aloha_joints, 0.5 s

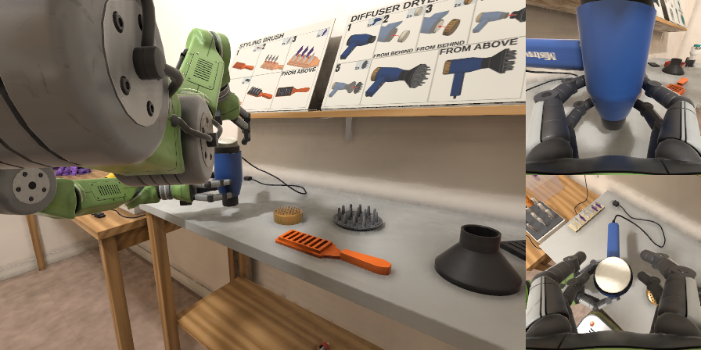R joints -37 -21 81 64 28 -92 117, 525 142 227, 57 44 -69, 61 -79 0, 77, tips 18 -46 147, 18 46 146, -18 46 147, -18 -47 147. L joints 25 -34 54 59 118 -84 12, 520 144 93, 70 -71 0, -71 -70 0, 68, tips 19 43 146, 18 -42 146, -18 -33 146, -18 35 146. Torso joints 738. Base. Camera -17 -416 293, 76 61 -22, 62 -78 -4
[0.444, -0.593, 0.943, 1.023, 2.066, -1.475, 0.216, 0.54, 0.019, 0.043, 0.146, 0.018, -0.042, 0.146, -0.018, -0.033, 0.146, -0.018, 0.035, 0.146, -0.650, -0.371, 1.406, 1.121, 0.484, -1.607, 2.046, 0.61, 0.018, -0.046, 0.147, 0.018, 0.046, 0.146, -0.018, 0.046, 0.147, -0.018, -0.047, 0.147, 0.738, 0.000, 0.000, 0.000]

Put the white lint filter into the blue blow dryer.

[0.444, -0.593, 0.944, 1.024, 2.067, -1.475, 0.214, 0.43, 0.018, 0.015, 0.141, 0.019, 0.000, 0.133, -0.017, 0.007, 0.131, -0.017, -0.006, 0.130, -0.624, -0.271, 1.461, 1.021, 0.619, -1.778, 1.969, 0.40, 0.018, -0.033, 0.147, 0.018, 0.031, 0.146, -0.018, 0.031, 0.147, -0.018, -0.032, 0.147, 0.738, 0.000, 0.000, 0.000]
